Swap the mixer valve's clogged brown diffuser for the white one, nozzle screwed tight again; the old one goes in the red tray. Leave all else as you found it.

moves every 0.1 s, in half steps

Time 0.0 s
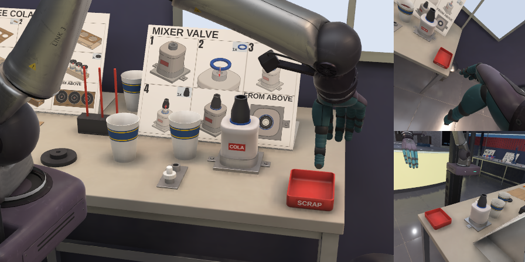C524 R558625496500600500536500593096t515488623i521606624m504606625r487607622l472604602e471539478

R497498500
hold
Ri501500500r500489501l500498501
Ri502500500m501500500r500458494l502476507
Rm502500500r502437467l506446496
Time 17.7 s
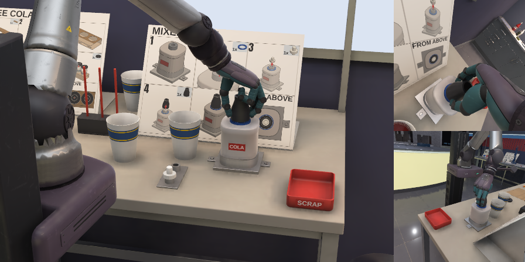C524 R529653603500600499597501525038t516521624i524574625m506573625r490541557l478541552e445546556

R498498499503400500500
R501498498503412500500t500521495i499488498r499501499e626468390
R500498500503422500500
R500498500502426501500e625502391
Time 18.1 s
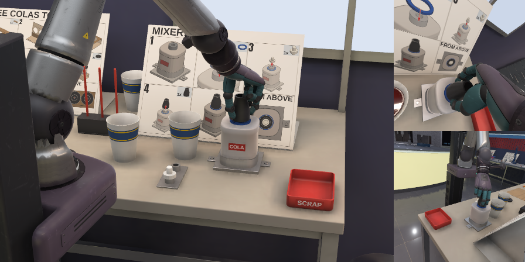C524 R528653603501600499572500569037t514521624i524574625m506573625r490542556l478542551e465540538

R500498497502426501500
R501498498502422501500e631534384
R500498497502420501500
R500498500502408504500
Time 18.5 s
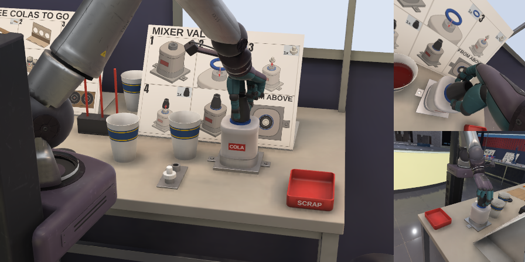C524 R528653603502600498535501594037t514521624i524574625m506573625r490542556l478542551e485543520

R500498500502392504500e636602396
R501496498502378504500
R501496498502370504500
R501496498502368504500
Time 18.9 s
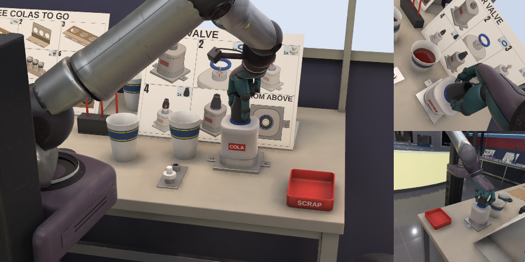C524 R529652603502600499466502594038t514520624i524573625m506572625r490542556l478542551e506560506

R500496497502366504500
R500498497502366504500
R500498497499366504500
R500498497497376503500
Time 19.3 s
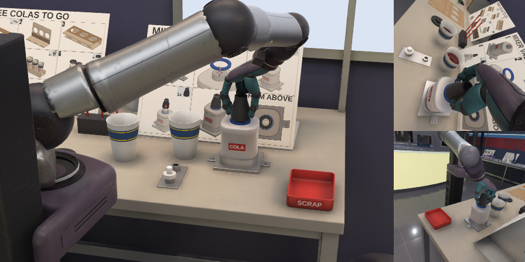C524 R529652604501600501410501544038t515520624i524573625m506572625r490542556l478542551e515578516

R500498497497394503500
R498498496497424503500
R498498496499456502500
R498498496499482502500
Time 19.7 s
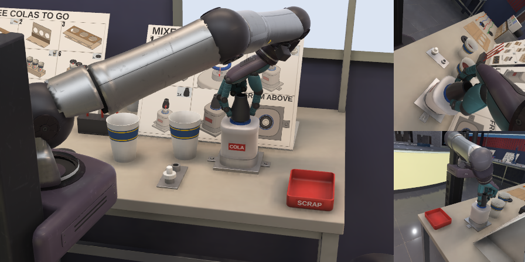C524 R529652604500600501400500503038t515520624i524573626m506572625r490542556l478542551e514586530

hold
hold
hold
hold
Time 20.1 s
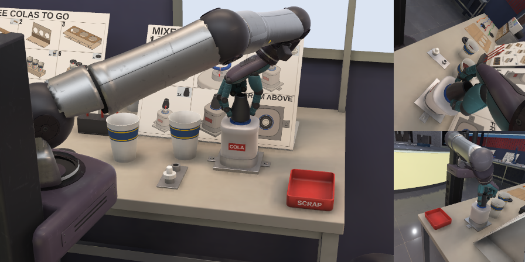C524 R529652603500600500400500503038t514520624i524573626m506573625r490542556l478542551e514587531

hold
R497496497
hold
hold
